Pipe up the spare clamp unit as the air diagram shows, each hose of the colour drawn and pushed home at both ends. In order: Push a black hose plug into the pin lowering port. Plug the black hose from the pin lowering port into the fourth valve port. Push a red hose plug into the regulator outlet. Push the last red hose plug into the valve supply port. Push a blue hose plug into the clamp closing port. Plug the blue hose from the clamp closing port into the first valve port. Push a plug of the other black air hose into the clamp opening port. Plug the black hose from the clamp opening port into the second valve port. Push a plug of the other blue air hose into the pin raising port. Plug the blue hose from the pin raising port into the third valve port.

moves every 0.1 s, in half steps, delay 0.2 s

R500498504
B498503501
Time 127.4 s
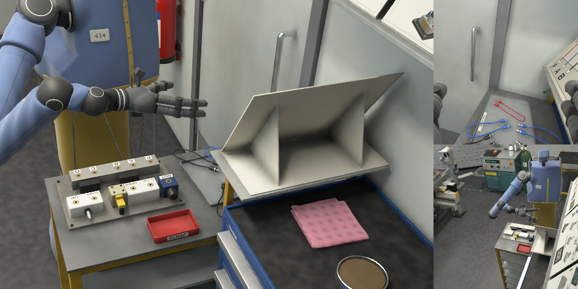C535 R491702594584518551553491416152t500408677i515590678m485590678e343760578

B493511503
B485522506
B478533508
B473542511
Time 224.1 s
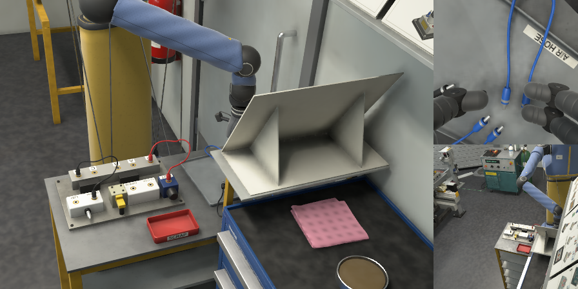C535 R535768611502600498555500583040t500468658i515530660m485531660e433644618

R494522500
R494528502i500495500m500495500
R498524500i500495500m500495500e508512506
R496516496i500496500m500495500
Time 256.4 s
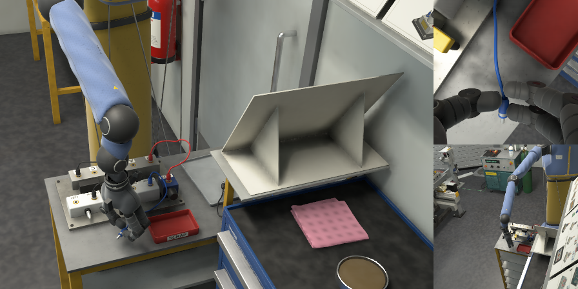C535 R458768527509599511581499442003t500484658i515506660m485512660e408644613

hold
R499494512
hold
hold
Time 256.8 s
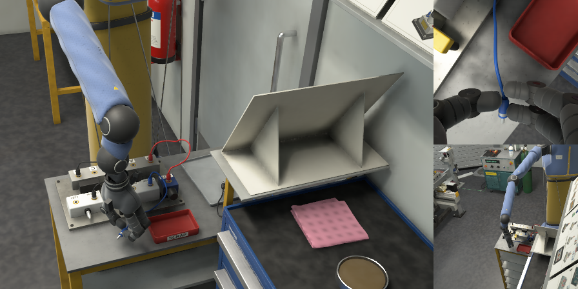C535 R458768527509599511581499442003t500484658i515506660m485512660e408644613

hold
R500480510
R499464512
R497438516498506496500
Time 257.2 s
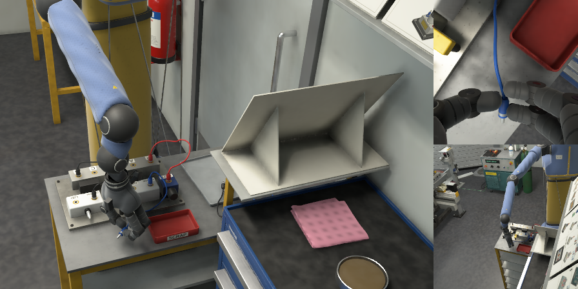C535 R458767528509599511581499442003t500484658i515506660m485512660e407644613

R497422522496512492500
R493416524491520488500
R495424524489526484500
R497430524489530482500
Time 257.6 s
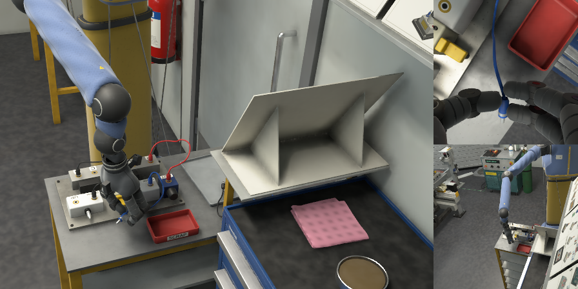C535 R458755530513599507578495437003t500484658i515506660m485512660e391637611

R499438528491534476500
R499444534489538470500e363502532
R494450540489542466500
R494454552488546462500
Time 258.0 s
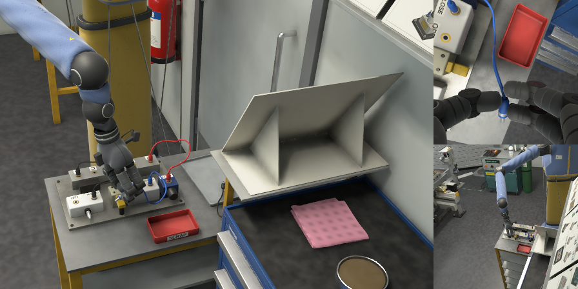C535 R458741535526596494560479422003t500484658i515506660m485512660e363633614

R493460562490548456500
R493470572492548450500
R493478578494548446500
R496488582495546442500
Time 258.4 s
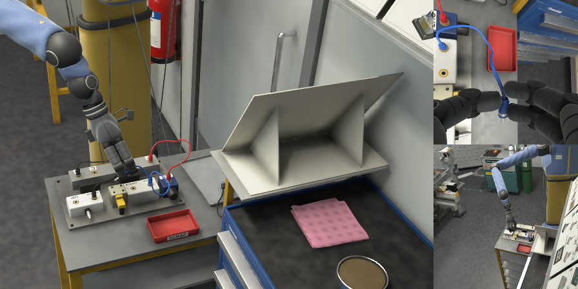C535 R457733545545585474523461411003t500484658i515506660m485512660e333635625

R495496580497542440500
R493500578499538440500e428506555
R493502574501532442500
R493504570501528442500
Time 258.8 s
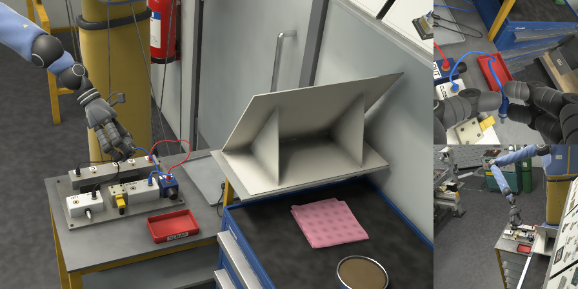C535 R457731561563563454477458412003t500484658i515506660m485512660e309637639

R493510570501526442500
R491516572501524440500
R493528580501520442500
R492548586502516448500
